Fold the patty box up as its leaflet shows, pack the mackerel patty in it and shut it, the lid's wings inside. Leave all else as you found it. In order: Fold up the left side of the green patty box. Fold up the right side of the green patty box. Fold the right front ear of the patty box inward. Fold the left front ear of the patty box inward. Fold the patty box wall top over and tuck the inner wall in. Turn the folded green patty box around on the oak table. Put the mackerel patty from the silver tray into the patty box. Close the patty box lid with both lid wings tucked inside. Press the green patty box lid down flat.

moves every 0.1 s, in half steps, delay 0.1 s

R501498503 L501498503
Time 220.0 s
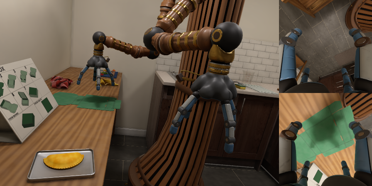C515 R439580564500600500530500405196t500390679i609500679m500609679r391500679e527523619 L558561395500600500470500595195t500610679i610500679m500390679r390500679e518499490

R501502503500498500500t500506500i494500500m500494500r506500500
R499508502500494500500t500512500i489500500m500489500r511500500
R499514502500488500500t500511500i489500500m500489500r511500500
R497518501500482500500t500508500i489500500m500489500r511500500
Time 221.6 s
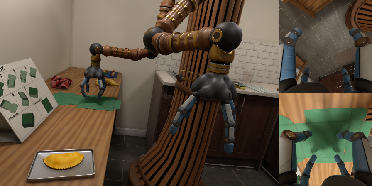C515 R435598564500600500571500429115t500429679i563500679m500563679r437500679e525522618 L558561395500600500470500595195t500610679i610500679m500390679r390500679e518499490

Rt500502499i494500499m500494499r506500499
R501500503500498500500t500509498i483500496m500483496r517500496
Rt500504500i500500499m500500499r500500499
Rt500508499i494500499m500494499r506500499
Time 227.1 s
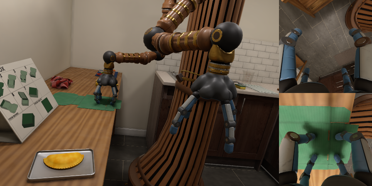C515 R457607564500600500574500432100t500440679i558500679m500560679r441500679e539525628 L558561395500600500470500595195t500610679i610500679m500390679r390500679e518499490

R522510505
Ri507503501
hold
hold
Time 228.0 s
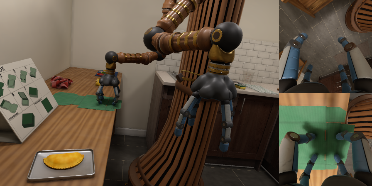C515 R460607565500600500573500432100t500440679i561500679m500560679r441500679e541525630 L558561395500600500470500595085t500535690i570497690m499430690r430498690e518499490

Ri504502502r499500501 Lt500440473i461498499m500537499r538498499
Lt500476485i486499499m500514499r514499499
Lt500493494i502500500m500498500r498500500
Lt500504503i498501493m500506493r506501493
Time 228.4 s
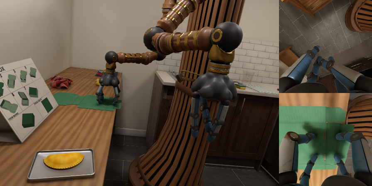C515 R460607565500600500574500432101t500440679i560500679m500560679r441500679e541525630 L558561395500600500470500595000t500477664i533495690m499466690r467496690e518499490

Ri504501501r499500500 Lt500513509i495503475m501506475r505503473
Lt500519512i496504453m501505453r500503452
Lt500514509i506504452m501495454r495502452
Li511502470m501498463r489501471
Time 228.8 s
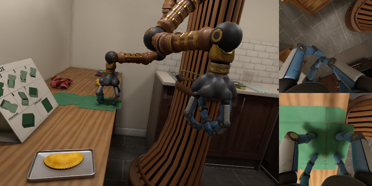C515 R460607565500600500574500432101t500440679i560500679m500560679r441500679e541525630 L558561395500600500470500595000t500492674i525499645m500473647r474499644e518499490

Lt500508505m500493485r495501489
Rm500502501 Lt500506503i504500497r495501497
Ri504501500m500502500 Li502500498
R505504504t500495500i509501500m500507500r493500500 L499498508500504500500m500499499
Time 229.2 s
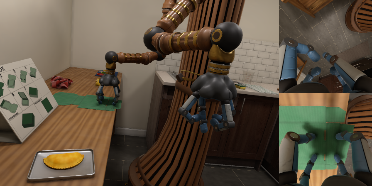C515 R460607565500600500574500432100t500440679i560500679m500560679r441500679e541525630 L558561395500600500470500595013t500499678i534500633m500466633r467500632e518499490

R505492504t500490500i516501500m500514500r486500500 L495496517499510502500
R503480503t500485500i523501499m501521499r479501500 L489496530500520504500
R501472503499504502500t500483500i517500499m500517499r482500500 L482498542502528505500
R497476501500508500500t500483500i513499500m500515500r484500500 L479500550501534507500
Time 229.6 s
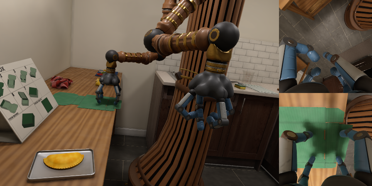C515 R460604565500600500573500432129t500428679i578501679m501576679r425500679e541525630 L556561399499600500481500598014t500500678i534500632m500466632r466500632e518501494

R490482502500514500500t500483500i512499500m499514500r486500500 L478500552501536507500
R480486500500516500500t500484500i514499500m500515500r484500500 L478500547503536508500
R472488499500518500500t500485500i516500500m500516500r483500500 L478502547503536508500e512514538
R467490497500518500500t500485500i517500500m500517500r483500500 L477504549503536508500
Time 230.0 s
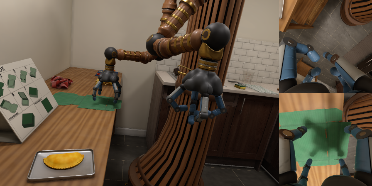C515 R457601565500600500566500425169t500406679i595500679m500595679r405500679e540525629 L551561410494600502508499600014t500500678i534500632m500466632r466500632e522506504

R463492500498518499500t500489500i512500500m500512500r488500499 L477504549503536508500e496502535
R460494503498516499500t500493500 L478504547503536508500e471484527
R454494500499516502500t500494499m500502500r498500500 L476502546504536506500e456470523
R451494497499518502500t500498499 L475502548504536506500e452466521
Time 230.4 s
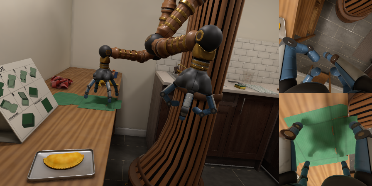C515 R448599564500600500555499417196t500392679i610500679m500609679r391500679e535524625 L546563420490599505535499594014t500500678i534500632m500466632r466500632e521506513

R454494496500518500500 L475502548504536506500e451464523
R455496499500516500500t500501500 L477502549502536505500e454464522
R456496501499516502500 L478502547502536505500e454462522
R460496503499518502500 L478504547502536505500e457462519
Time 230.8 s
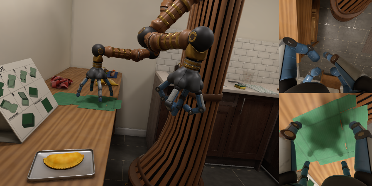C515 R438598563500600500543499410196t500390678i610500679m500610679r390500679e527523620 L540563430487599510560500580014t500500678i534500632m500466632r466500632e511499518

R462494502499518502500 L476504546502536505500e474476526
R467498501500516500500 L474504546502536505500e487486531
R467498501500516500500 L474506546504536506500e482480527
R467502501501518503500 L474506546504534506500
